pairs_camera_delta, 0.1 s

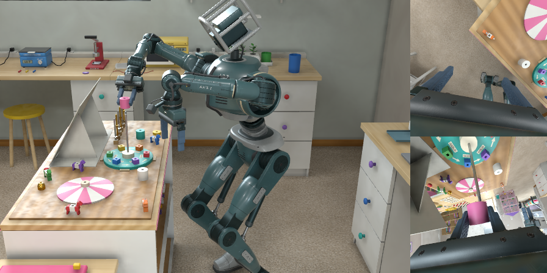R -330 -142 2008, -14 84 -53, 99 7 -15, 40. L -109 15 1636, 0 93 38, -51 -33 80, 110. Base. Camera 887, 0 -93 -38

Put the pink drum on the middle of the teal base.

R: position x=+0 y=+4 z=-19 rotation rx=-0.3 ry=+0.1 rz=+0.2 grip=-10 | L: position x=+0 y=+0 z=+0 | base forward=+0 left=+0 turn_left=+0.0
